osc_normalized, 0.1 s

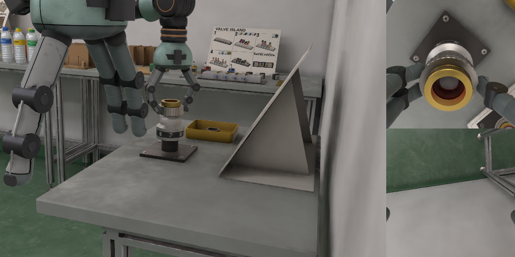R 545 -237 1064, 0 0 -100, 0 100 0, 126, tips 0 -75 146, 12 74 147, -12 74 147. L 356 329 966, 0 0 -100, 74 67 0, 50, tips 0 33 145, 12 -34 146, -12 -34 146. Base. Camera 761 -515 1170, -37 89 -27, 92 39 4

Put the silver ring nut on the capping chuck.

[0.000, 0.000, 0.000, 0.000, 0.000, 0.000, -1.00, 0.000, 0.000, 0.000, 0.000, 0.000, 0.000, 0.000, 0.000, 0.000, 0.005, 0.004, 0.000, 0.000, 0.000, -0.107, 0.45, 0.000, 0.000, 0.000, 0.000, 0.000, 0.000, 0.000, 0.000, 0.000, 0.000, 0.000, 0.000]
